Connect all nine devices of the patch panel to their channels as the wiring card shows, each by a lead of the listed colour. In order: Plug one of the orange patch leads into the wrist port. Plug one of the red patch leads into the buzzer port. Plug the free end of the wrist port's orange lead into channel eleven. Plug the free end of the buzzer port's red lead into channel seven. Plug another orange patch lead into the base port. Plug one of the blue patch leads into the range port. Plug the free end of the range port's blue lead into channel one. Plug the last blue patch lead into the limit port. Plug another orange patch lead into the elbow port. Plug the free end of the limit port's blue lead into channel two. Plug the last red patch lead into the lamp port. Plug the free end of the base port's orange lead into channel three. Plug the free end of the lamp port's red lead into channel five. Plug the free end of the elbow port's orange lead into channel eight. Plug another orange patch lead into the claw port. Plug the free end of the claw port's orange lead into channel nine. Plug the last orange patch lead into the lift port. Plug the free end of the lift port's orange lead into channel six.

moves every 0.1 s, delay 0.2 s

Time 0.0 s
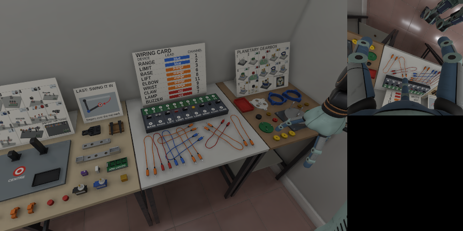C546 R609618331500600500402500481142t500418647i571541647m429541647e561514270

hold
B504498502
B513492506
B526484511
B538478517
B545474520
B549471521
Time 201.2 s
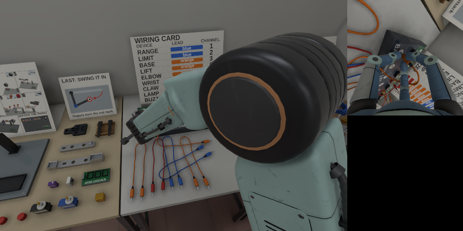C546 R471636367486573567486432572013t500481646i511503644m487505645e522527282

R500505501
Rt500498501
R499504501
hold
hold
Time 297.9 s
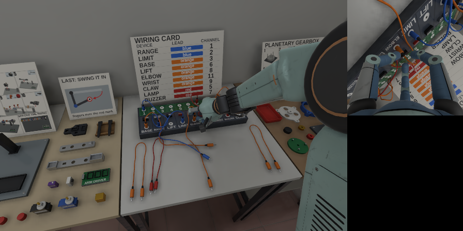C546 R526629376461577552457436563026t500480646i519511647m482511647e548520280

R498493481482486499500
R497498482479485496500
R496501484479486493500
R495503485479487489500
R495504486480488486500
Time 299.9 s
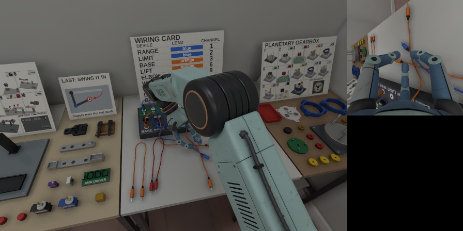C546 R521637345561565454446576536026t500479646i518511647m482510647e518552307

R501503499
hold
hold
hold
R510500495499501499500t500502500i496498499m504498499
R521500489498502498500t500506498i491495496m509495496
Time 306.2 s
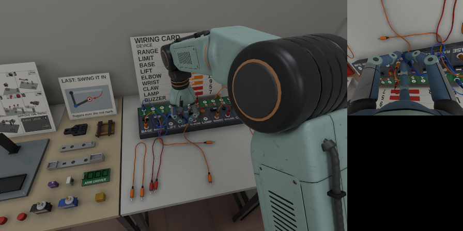C546 R510620364512599493418513556013t500481647i512502644m488503644e533529291

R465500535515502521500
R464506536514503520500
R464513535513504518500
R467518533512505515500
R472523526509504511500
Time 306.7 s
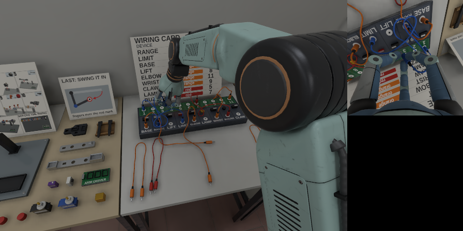C546 R490618384473594522425465556013t500481647i512502644m488503644e534530292

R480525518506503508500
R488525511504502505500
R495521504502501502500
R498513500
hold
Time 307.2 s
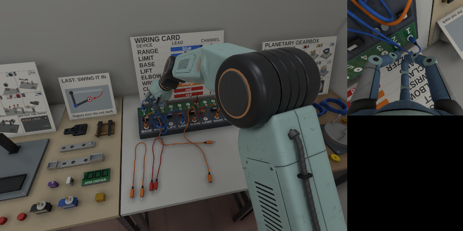C546 R478628397459583537436445554006t500481647i506503642m494503642e530538299

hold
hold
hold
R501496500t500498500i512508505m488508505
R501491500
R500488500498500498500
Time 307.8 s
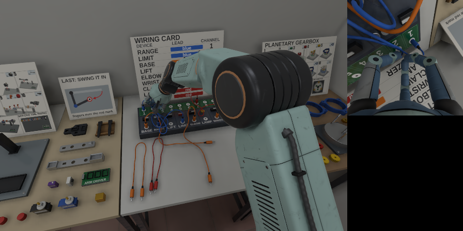C546 R477632397458583538437444554006t500481647i506503642m494503642e530539300

R500488501495500495500m494503502
R500488503493500492500
R501488504491500489500
R500487505490500488500
R500488505489500488500
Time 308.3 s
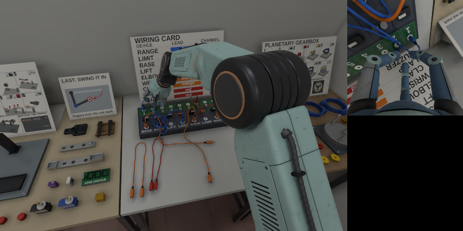C546 R477626397464588532433452557025t500479647i518510647m482510647e529539301

R500491504491500489500
R500493503493500491500
R500496502496500495500
hold
R500500500
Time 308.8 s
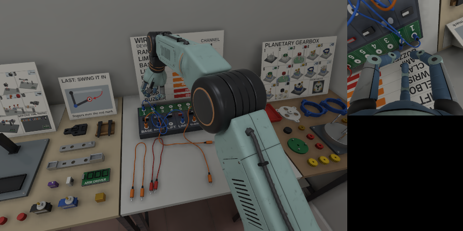C546 R478620399483597516426477563026t500479647i518510647m482510647e522552309

hold
hold
R500501500502493499500t500502499i499499499m501499499
R500501500504484497500t500505498i495497498m505497498
R500502499506479495500t500501500i499500500m501500500
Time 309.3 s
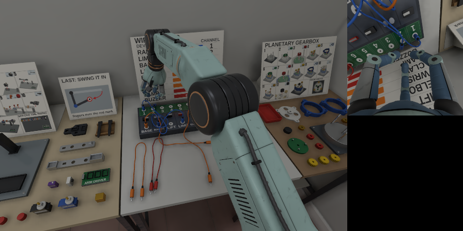C546 R478620399485598515425479562026t500479647i518510647m482510647e522554310

R500503500507476493500t500503499i496498499m504498499
R500503500507475493500t500499501i501501501m499501501
R500503500507474493500
R500502499507475493500
R500502499507475493500t500499500
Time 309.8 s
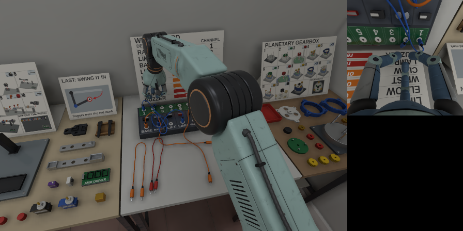C546 R478621399488597520404483522019t500482646i515509646m485509646e521551308

R500503500506474492500
R500503500506474491500
R500503500506475492500
R500502500506475492500
R500503500506475492500
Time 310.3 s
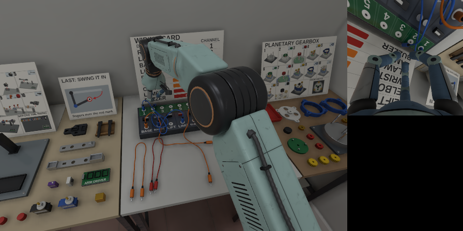C546 R478623399491596526404498472022t500481646i516510646m484510646e521548305

R500503499506475491500
R500503500506476491500
R500502500506476491500
R500503500505475490500
R500503499505476490500
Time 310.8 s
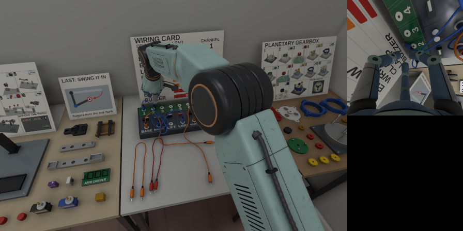C546 R479624400492594533429518432022t500481646i516510646m484510646e521545303

R500503500505479492500
R501501500504483493500
R501501500502490496500
hold
hold
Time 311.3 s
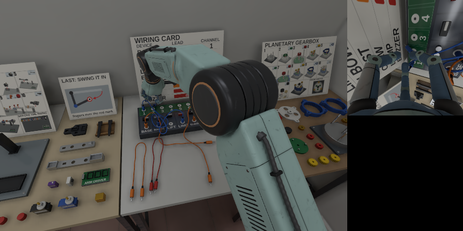C546 R479625400493592538464533413022t500481646i516510646m484510646e521543301

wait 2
R500505503499501500500
R499510506499502499500
R498515506
R499517503
R500515502
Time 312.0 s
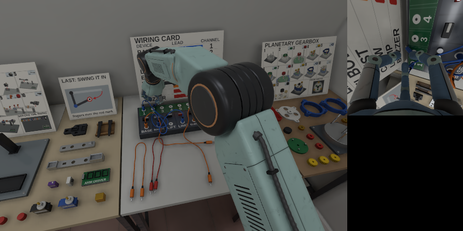C546 R479628401494593537464533412022t500481646i516510646m484510646e521545303

R500514501
R500512500
R500509500
R500506500
R500505500
